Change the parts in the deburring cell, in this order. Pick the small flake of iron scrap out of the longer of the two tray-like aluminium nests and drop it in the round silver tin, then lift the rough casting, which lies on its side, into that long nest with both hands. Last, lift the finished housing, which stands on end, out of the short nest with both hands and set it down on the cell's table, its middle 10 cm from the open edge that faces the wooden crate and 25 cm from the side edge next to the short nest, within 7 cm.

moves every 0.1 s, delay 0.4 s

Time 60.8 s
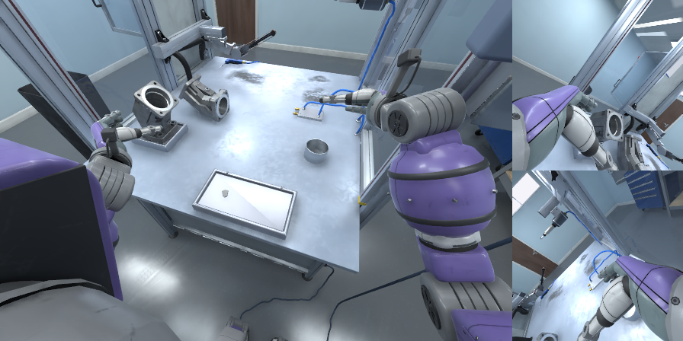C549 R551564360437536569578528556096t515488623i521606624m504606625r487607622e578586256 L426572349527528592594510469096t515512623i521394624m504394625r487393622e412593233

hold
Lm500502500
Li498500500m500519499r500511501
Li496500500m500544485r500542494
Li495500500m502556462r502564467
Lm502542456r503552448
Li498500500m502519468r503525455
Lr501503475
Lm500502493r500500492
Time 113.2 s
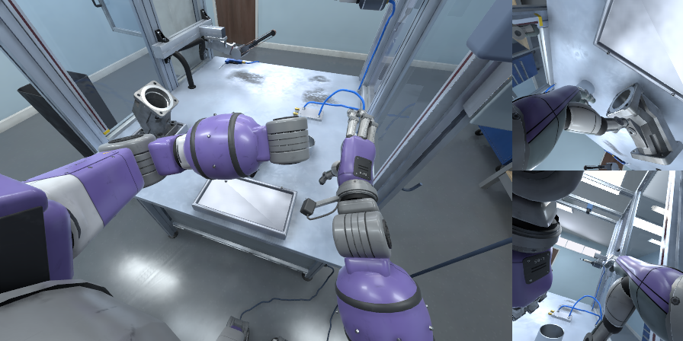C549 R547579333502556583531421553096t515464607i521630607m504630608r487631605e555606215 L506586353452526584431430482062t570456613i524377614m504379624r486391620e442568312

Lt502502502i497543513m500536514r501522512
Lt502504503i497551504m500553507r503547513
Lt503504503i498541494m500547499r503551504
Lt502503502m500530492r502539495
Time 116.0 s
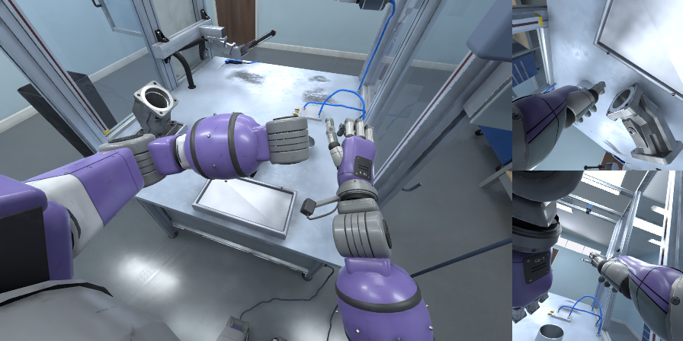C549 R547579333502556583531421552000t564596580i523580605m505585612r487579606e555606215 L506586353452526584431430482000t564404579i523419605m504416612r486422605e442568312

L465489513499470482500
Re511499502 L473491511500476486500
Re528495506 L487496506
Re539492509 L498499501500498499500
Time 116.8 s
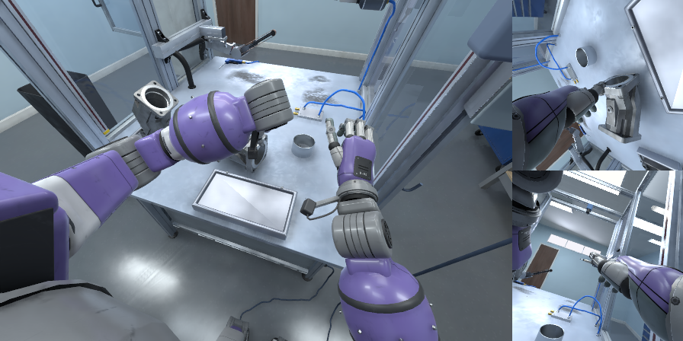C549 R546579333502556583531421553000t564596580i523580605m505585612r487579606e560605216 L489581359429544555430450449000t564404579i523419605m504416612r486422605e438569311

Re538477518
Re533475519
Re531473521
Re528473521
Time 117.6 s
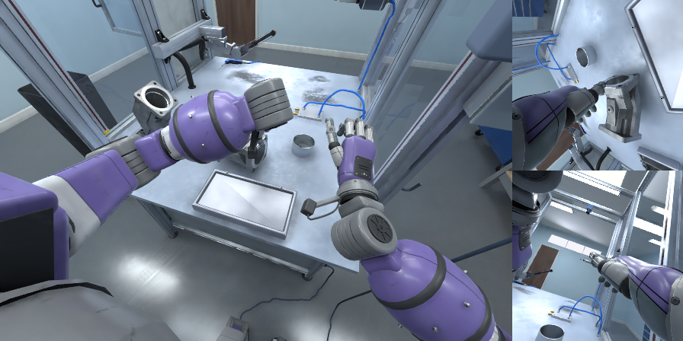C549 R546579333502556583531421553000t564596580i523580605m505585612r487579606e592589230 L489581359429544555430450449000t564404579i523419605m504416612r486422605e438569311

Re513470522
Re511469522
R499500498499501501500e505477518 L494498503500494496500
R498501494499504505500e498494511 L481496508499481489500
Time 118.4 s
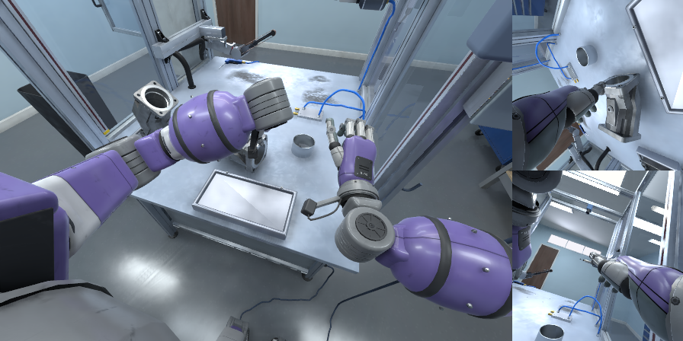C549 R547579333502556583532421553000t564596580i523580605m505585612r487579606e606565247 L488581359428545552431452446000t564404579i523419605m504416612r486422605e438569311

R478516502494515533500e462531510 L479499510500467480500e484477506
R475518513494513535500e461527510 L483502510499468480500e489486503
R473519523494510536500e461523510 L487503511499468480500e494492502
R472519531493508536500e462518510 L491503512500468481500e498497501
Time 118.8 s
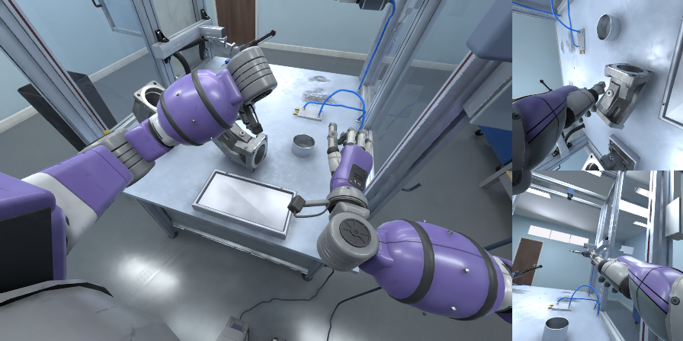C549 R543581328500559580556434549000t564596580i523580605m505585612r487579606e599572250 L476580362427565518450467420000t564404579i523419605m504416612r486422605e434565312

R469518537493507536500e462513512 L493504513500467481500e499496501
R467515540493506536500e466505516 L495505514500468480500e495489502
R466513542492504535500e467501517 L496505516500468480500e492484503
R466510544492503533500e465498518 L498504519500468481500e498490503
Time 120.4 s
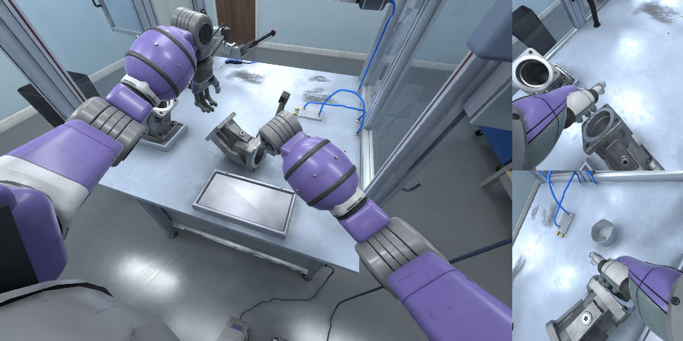C549 R501599369437538568566572520000t564596580i523580605m505585612r487578606e556580272 L472586386546586479565451441000t564404579i523419605m504416612r486422605e434555317

R499507500e502500500 L501504499
R499515500e503501499 L502510498
R499523501e502501498 L503515497500501500500
R497528501e499504497 L504519496
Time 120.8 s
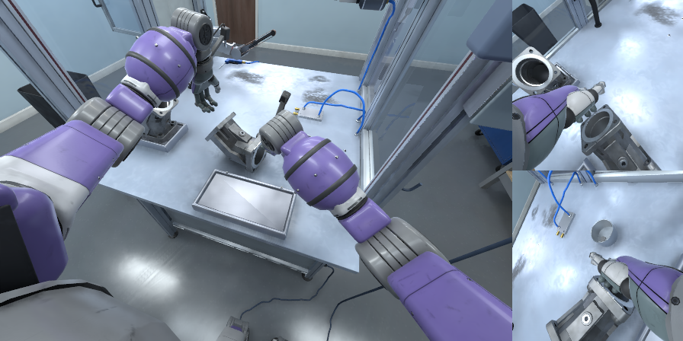C549 R501599369437538568566572520000t564596580i523580605m505585612r487578606e556580272 L472586386546586480565451442000t564404579i523419605m504416612r486422605e434555317

R495527501501500501500e498504497 L505520495499501500500
R492519501502499503500e499502498 L507519494
R490507502503497504500 L509515494
R488500501503496505500 L511515493
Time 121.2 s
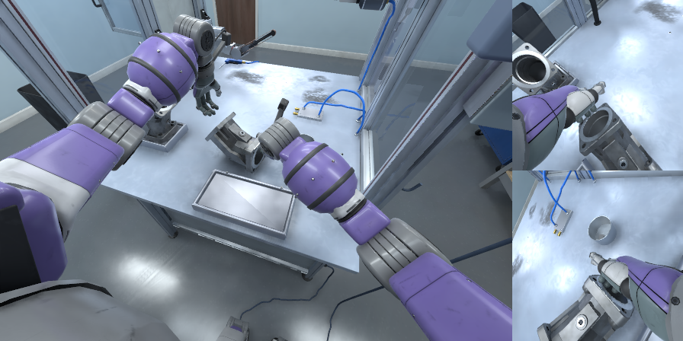C549 R500605369437538568566572520000t564596580i523580605m505585612r487578606e556580272 L473590386546586480565451442000t564404579i523419605m504416612r486422605e433557316

R487496500503495506500e503498501 L511513493
R488493501503495506500e504497503 L510510493
R492494501502496504500 L508507495
R494498500501498502500 L505505497
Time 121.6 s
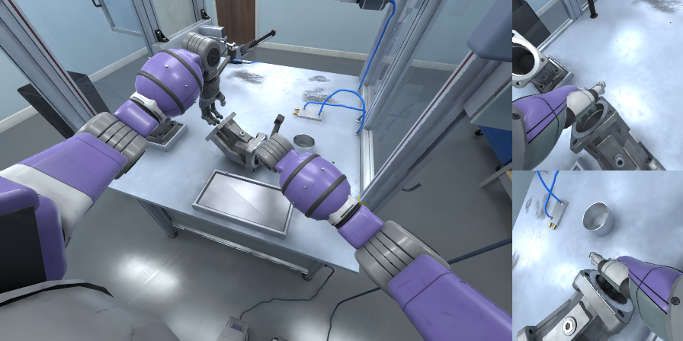C549 R497612370435534568563574524000t564596580i523580605m505585612r487578606e556581271 L476598383546586479565451441000t564404579i523419605m504416612r486422605e434561314

R497498500501499501500
hold
R499500500
hold
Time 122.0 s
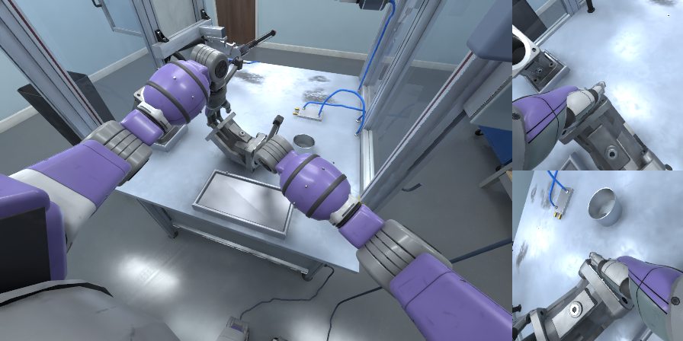C549 R492610369428526564555578530000t564596580i523580605m505585612r487578606e556581271 L480602380546586479565451442000t564404579i523419605m504416612r486422605e435564313

L500499500
R499498500t501498501 L501498500
R499496500 L503495499
R499493500t501498502 L504492498
R499491500 L504488497
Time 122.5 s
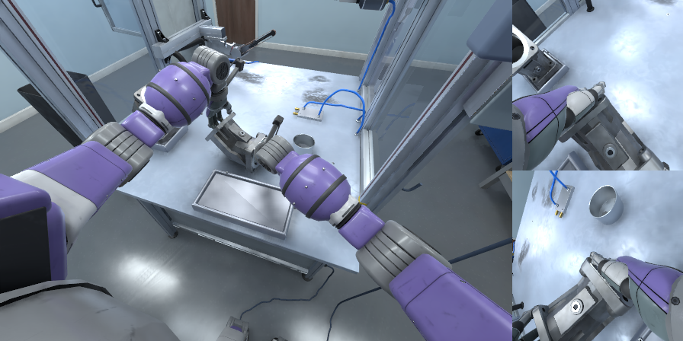C549 R491610369428525564554578531000t564596579i523580605m505585612r487578606e556581271 L481602380546586479565451442000t564404579i523419605m504416612r486422605e435564313

R499489500 L504486497
R500487500 L504484498
R500486501t502498502 L505482499
R500484501 L505478499i501506498
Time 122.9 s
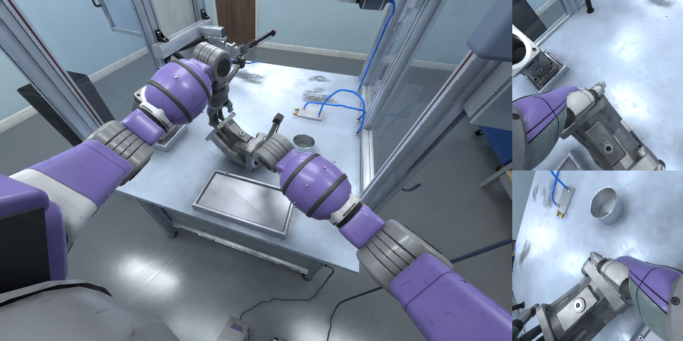C549 R491608369428525564554578531000t564596579i523580605m505585612r487578606e556581271 L482600380546586479565451442000t564404579i523419605m504416612r486422605e435564313

R501480501t503497502e503491506 L505474498i501509497
R501476501i501493499e504489506 L506471498i501512497r500508497
R501473500t500500499i503489499e503489506 L505470498i502514497r500510497
R497470500t499501499i504486498 L505473496i502515496m501502499r500511496
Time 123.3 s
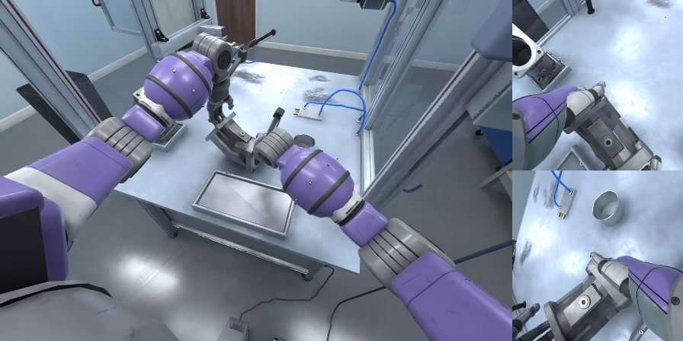C550 R491604368428526564554578530000t563596579i522584605m505585612r487578606e557580271 L483596378546586477565450443000t564404579i522412607m504416612r486417607e436563313

R497472500t499502499i505484498m500497499r500494499 L501485496i500502499r500502500e499490504
R505481500i505481494r500493498 L500492498i500497500r500498501e497491503
R508483499i504482493 L502493499e496492503
R505492499i502487494r500499500 L503497499e498495502
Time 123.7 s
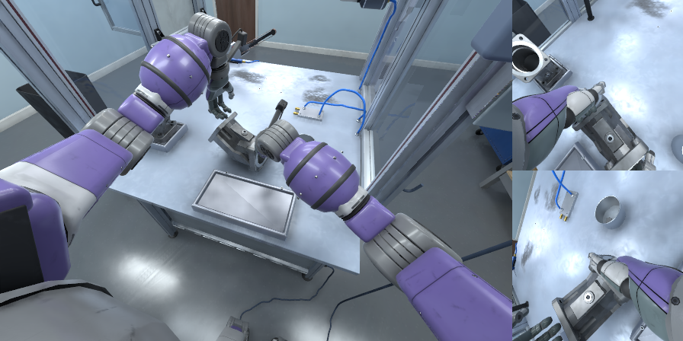C550 R491598369427525564553579530000t565594581i519593608m504587612r487583607e559578272 L484586378547585479564450442000t564404579i523421605m504414612r487423605e436559315

Ri500503501r500502501 L499501500
Ri499508503
hold
R501499500i499504501
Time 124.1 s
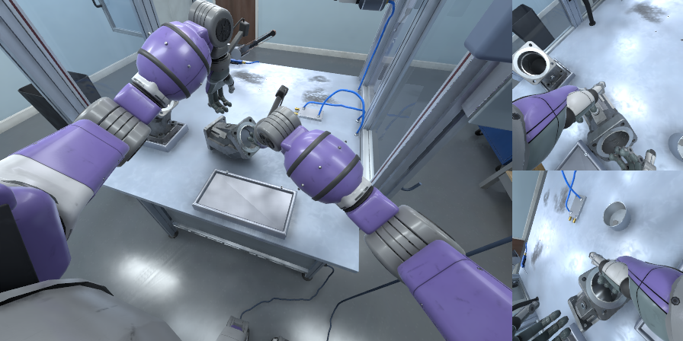C549 R491591370427524564553578532000t565596580i524573602m505584611r487576605e558576275 L485582378546586479565451441000t564404579i523420604m505416611r487422606e436555317

hold
hold
R500499501 L499499501
R500498501
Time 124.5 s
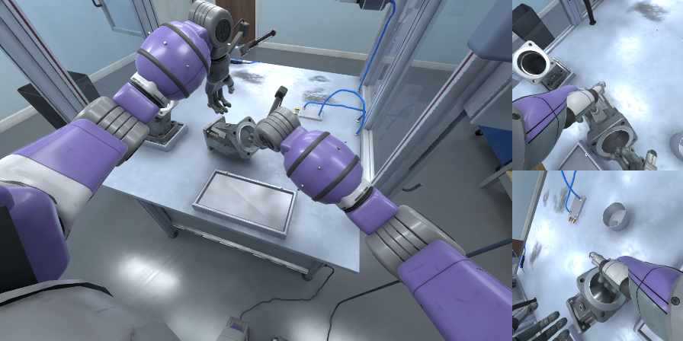C549 R491592369427525564554578531000t565596580i523579604m505584611r487578606e559576275 L484582378546586479565451442000t564404579i523420604m505416611r487422606e436555317

hold
hold
L500499500
L500499500
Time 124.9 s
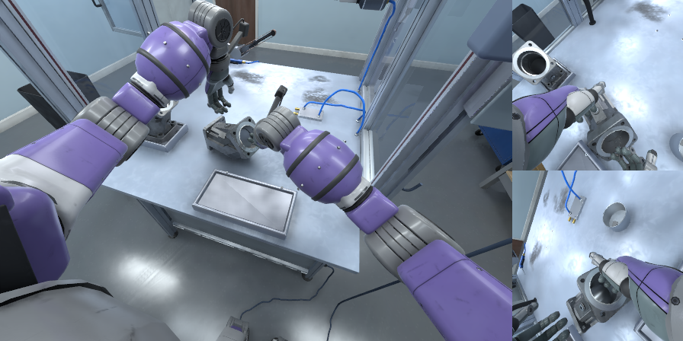C549 R491592370427525564554578531000t565596580i523580605m505584611r487578606e559575275 L484582378546586479565451442000t564404579i523420604m505416611r487422606e436555317

L495500503500501498500
L487501508501502495500
L476503515501504491500
R499500500500500499500 L468506520501506488500
R498500501500500498500 L466512522500507486500
R497501502500499496500 L468519522500507486500
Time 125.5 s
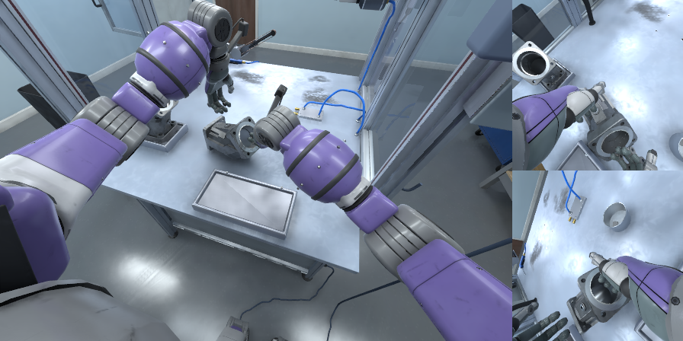C549 R491591370427525564554578531000t565596580i523580605m505584611r487578606e559575275 L484582379547586478564450441000t564404579i523420604m505416611r487422606e435555317

R497502502499498494500e497491507 L472527521501506486500
R496502502499498493500 L478531519501505488500
R495502503499498492500e497486510 L484535514501504490500
R495503502499498492500e497485511 L491535509501503493500
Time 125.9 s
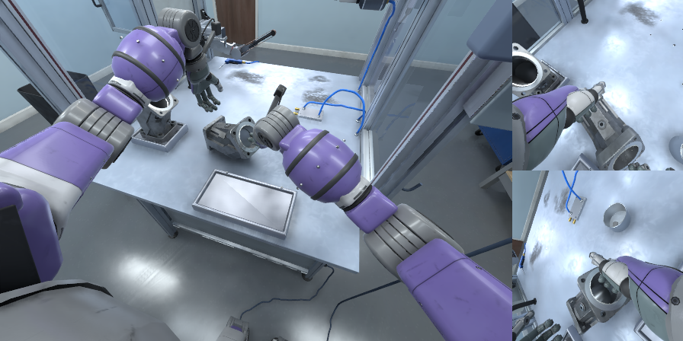C549 R491591370428526564555577531000t565596580i523580605m505584611r487578606e558575276 L472584386558577474550441436000t564404579i523420604m505416611r487422606e429555315

R497502503499499492500e497486510 L498534504
R497502503499499493500 L502531500501500499500
R495503503499498494500e494488508 L504528496500500499500
R493504503499498495500e493487507 L505520495499501498500
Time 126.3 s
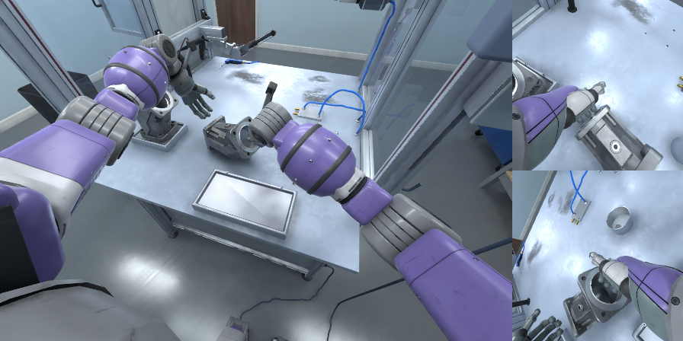C549 R489593371429534562562572532000t565596580i523580605m505584611r487578606e557571279 L463597393569566469533434433000t564404579i523420604m505416611r487422606e431554316

R492506505e491487507 L508510493498502497500
R490509506499500498500e489488507 L510502491496503495500
R490509507e489489507 L510496490496503494500
R490508507500500500500e489490506 L509494492496503494500
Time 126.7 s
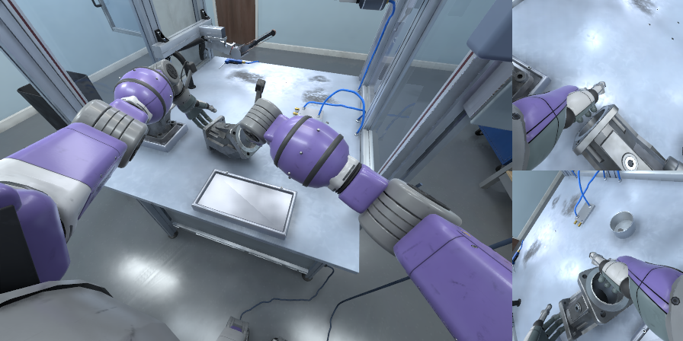C549 R487595372431542559568565533000t565596580i523580605m505584611r487578606e555566282 L463610393571563468529433432000t564404579i523420604m505416611r487422606e435556317

R493506506e491493503 L506495493496502496500
R495504504 L506496495497502497500
L504499497499501498500
R499501500 Lt500500501
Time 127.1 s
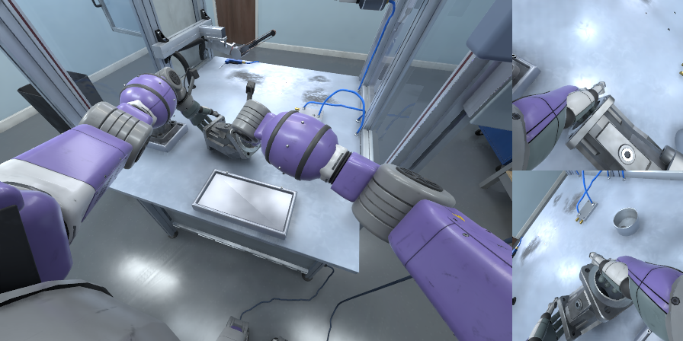C549 R484598374432545559570563533000t565596580i523580605m505584611r487578606e550561285 L467612390574556463522428434000t564404579i523420604m505416611r487422606e437557316

hold
Lt501501502
hold
hold
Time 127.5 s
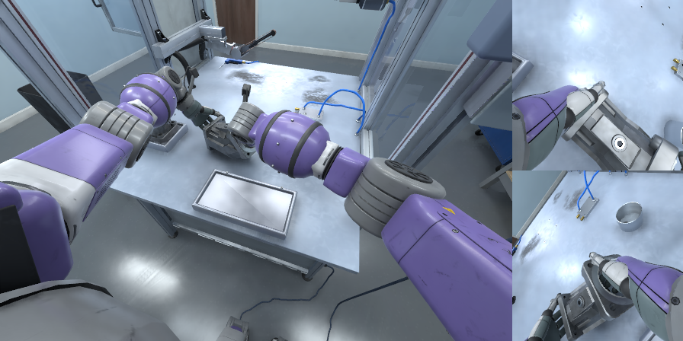C549 R481600376432544559570564533000t565596580i523580605m505584611r487578606e547559286 L469610388576551459517425437000t564404578i523420604m505416611r487422606e437557317

Lt500502502
R501500499
hold
Lt501502503
Lt501502503
Lt501502503
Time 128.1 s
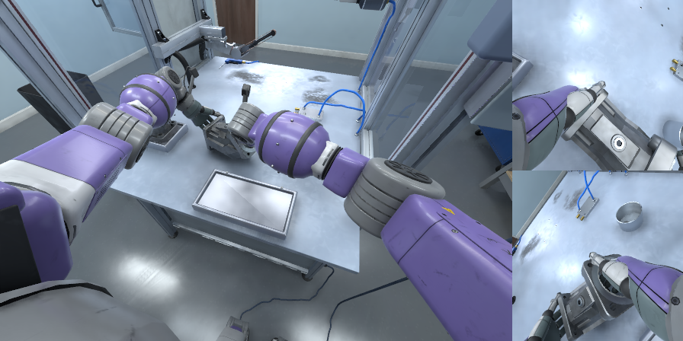C549 R481600376432544559570564533000t565596580i523580605m505584611r487578606e547559286 L469610388576551459517425437000t564403579i523420604m505416611r487422606e437557317

R500500500 L502499498t501503502
R500501500 L502497498
R500502499 L502494498t501503502
R501502498 L504490498t503503502
R503501498 L506488497
R505500497 L508486495
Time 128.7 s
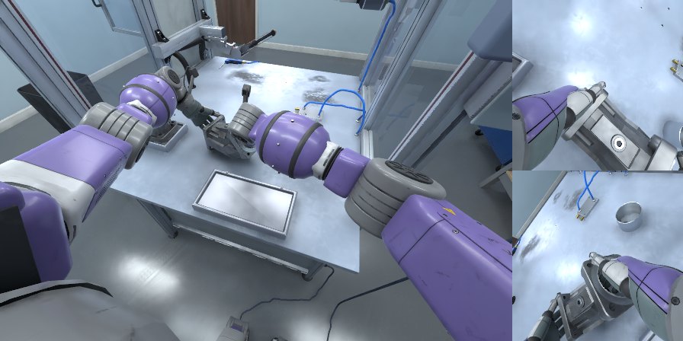C549 R482600376432544559570563533000t565596580i523580605m505584611r487578606e548559286 L469610388576551459517425437000t564404580i523420604m505416611r487422606e437557316

R507498496 L509485494t506505503
R507496496r499501499 L510484494t506505503
R506495496 L510484495t506505502i500503500
R505495496 L509484495
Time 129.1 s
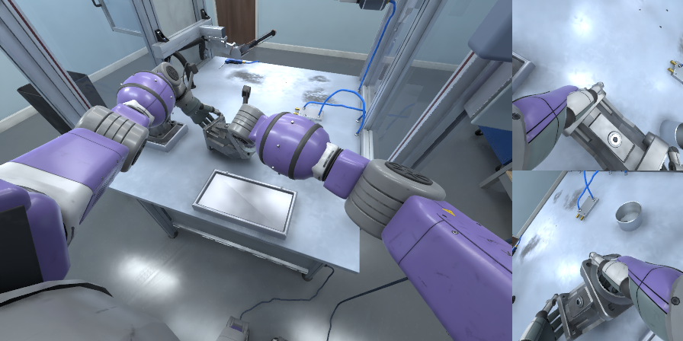C549 R482601375432544559570563533000t565596580i523580605m505584611r487578606e548560286 L469607387576551460517424437000t561402579i523419605m505416611r487422606e435558315

R505495496 L509485495t499499499i501506499
R505493496r500500501 L509485496t498497498i501507498
R504492497 L508485496t497497498i501509498
R502491499 L507486497i502511497
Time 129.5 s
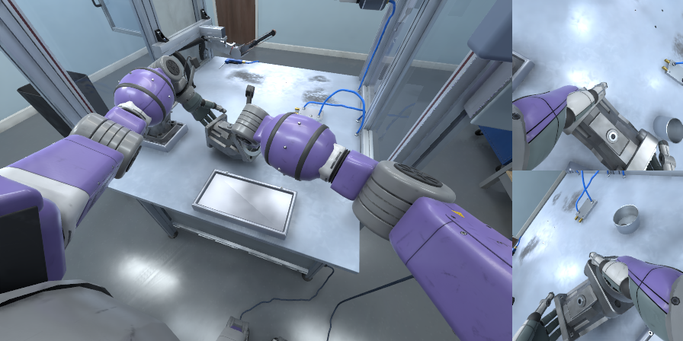C549 R484600374432544559570563533000t565596580i523580605m505584611r486579605e551560285 L472601385576551459517424437000t567407582i522416605m505416611r487422606e432560314

R501491500i502494499 L505488499i502512496
R499492501i503491499 Li502514496m499500500r500504499
Ri503488498 Li502515495
Ri504486498 Li502516494r500505499
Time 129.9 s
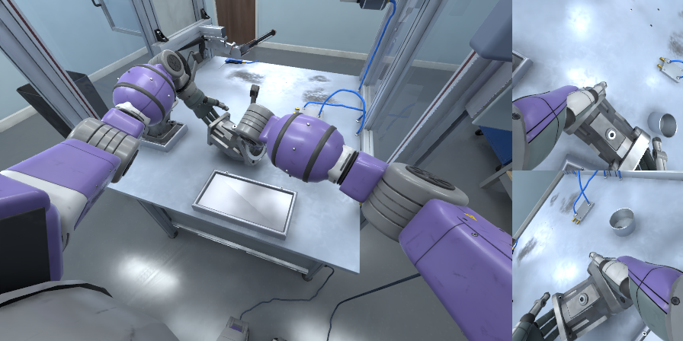C549 R487599371433545559570564531000t565596580i521585605m505584611r486579606e555561284 L475598382575551458517423438000t566405580i521413607m505416611r487419606e431562312

Ri504485497 Li502517493
R497492500i504484496 L503491501i502518493r500506498
R496490500i503483496 L503490500i503519492
R495487501i503482495 L504487500i503519491
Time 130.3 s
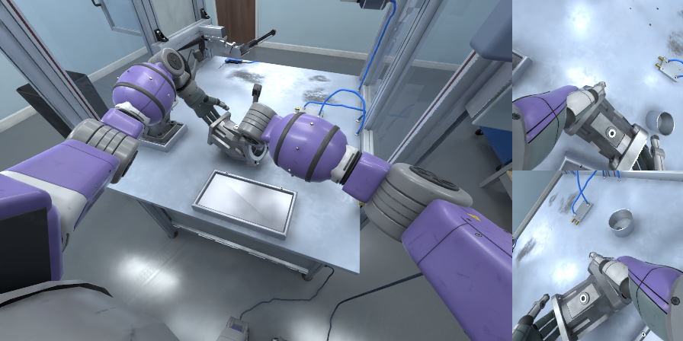C550 R487599371433545559570565531000t565596580i520589606m505584611r486579606e556561284 L476597381575550458517423439000t564405580i521413607m504416611r487419606e430562312

R494482501i503482495 L504484499i503520491r499506498
R493477501i503481494e497487505 L505479499i502521490r499506498
R492472501i503479494e497484506 L505475498
R493469500i503478493 L506472497i502521491r500510496
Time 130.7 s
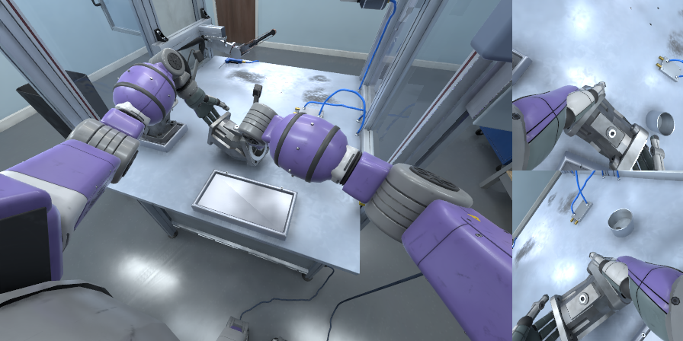C550 R488599371433545559570565530000t565596580i521587606m505584611r486579606e556561284 L476597381575550458517423439000t564405580i521413607m504416611r487420606e430562311

R492469497i503477492r501498499 L506473496r500511496
R492470498r501497499e499481507 L506474496i502521492r500511496
R492474499i502476491e499478507 L506476497i502522492r500511496
R493479500i501477491r500499500e498482506 L506481497
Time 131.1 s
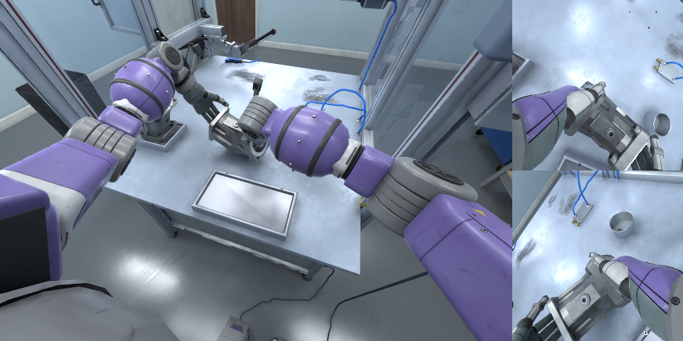C550 R488595372433545559570566529000t565596580i522587606m505584611r486580607e556558284 L476593381576550459518423439000t564405580i521415605m504416611r487417607e430561311

R492483499i501477492r500501500 L507486497i502522492
Rt501499500 Lr499510496
hold
Ri500478492 Li502521492
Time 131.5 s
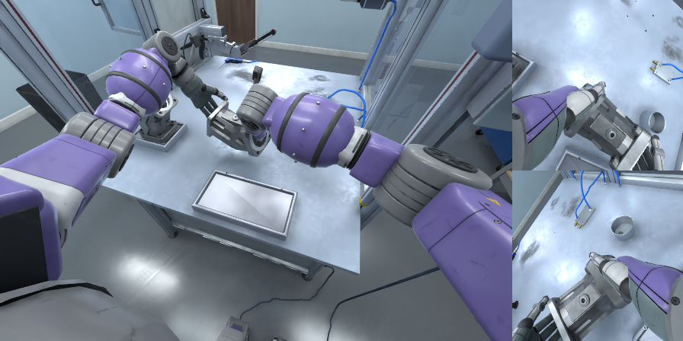C550 R488590372433545559570566529000t565596580i523584604m505584611r487577606e557554286 L476588381576551459518423439000t564405580i522417604m504416611r487420606e429559312

Rt499500500
hold
R491484499
L507487495
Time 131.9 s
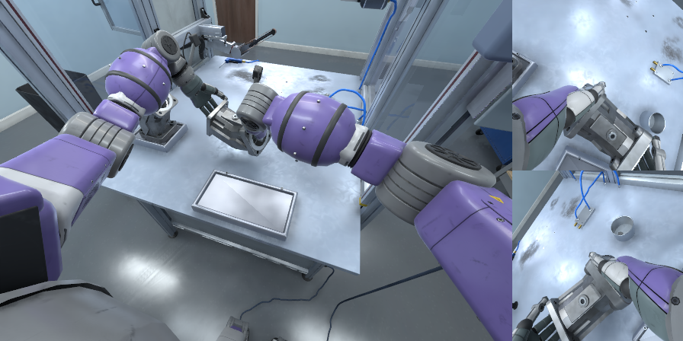C550 R488590372433545559570566528000t565595580i524582604m505584611r487578606e558553286 L476588381576551459518423439000t564405580i522419604m504416611r487422606e429559312

R490482497 L507485493
R490481494 L507484491
R489479489504496498500 L506482487503501499500i501519492r500506498
R488478483504495498500 L504481481r500505498e485503492
R487477477i499479493 L503479475504500498500
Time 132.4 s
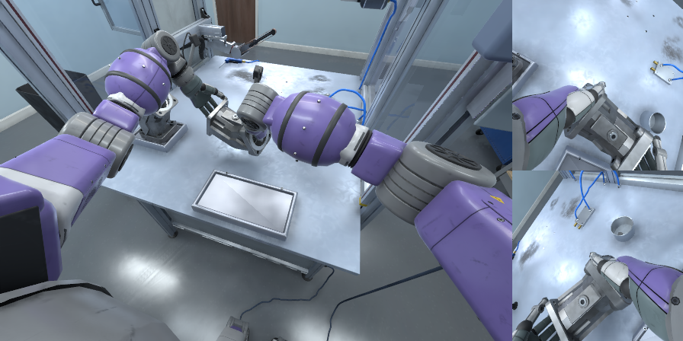C550 R488590372433545559570566528000t564596580i524581604m505584611r487578606e558553286 L475588381576551459519423439000t564405580i523420605m504416611r486424605e429559312

R487478472504495498500e506502498 L503480469504500498500
R488480468504494498500e504513494 L503483464503500498500r499505499
R488483464e502521491 L503485461503500498500r499505499
R488483463504494499500e500523489 L504486460503500498500
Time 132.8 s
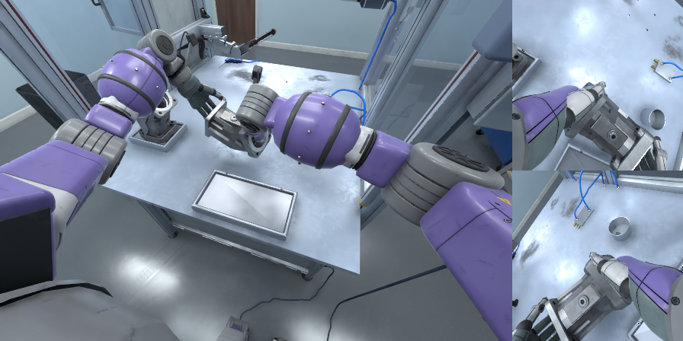C550 R487588367433545559570566529000t564596580i524581604m505584611r487578606e560553286 L474586376576551460520423439000t564405580i524420605m504416611r487423605e425561309

R490484463504494499500e499524488 L504486459504499498500i500518492r499504500
R493484464504493499500t501499501e501521488 L507486459504499498500
R496485464504492499500e503519487 L510487459503498498500
R500485464504491499500e506516486 L513488459503497498500
